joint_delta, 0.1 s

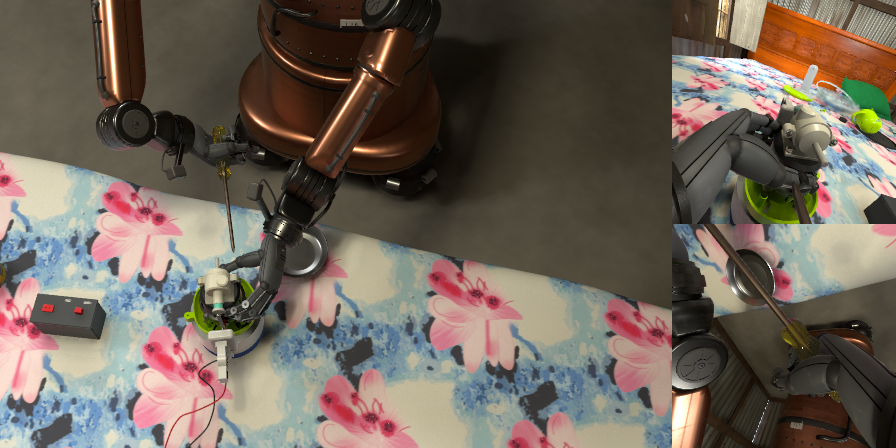R joints 18 84 28 46 -5 80 68, 531 -26 180, -41 91 -1, -9 -5 -99, 0, tips 15 42 99, 18 36 57, 4 35 57, -8 30 52. L joints 6 101 22 34 -26 -22 53, 772 -5 137, 56 -75 -35, -81 -59 -1, 56, tips 13 -3 106, 18 -71 105, 4 -72 105, -11 -76 102. Torso joints 7. Camera 1172 264 1273, -44 -11 -89, -25 97 1

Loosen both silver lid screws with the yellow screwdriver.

R501499500503500497500500t500501500i500501494m500501493r500503497 L500500501500499501502485t502458492i500526495m500513498r500506500
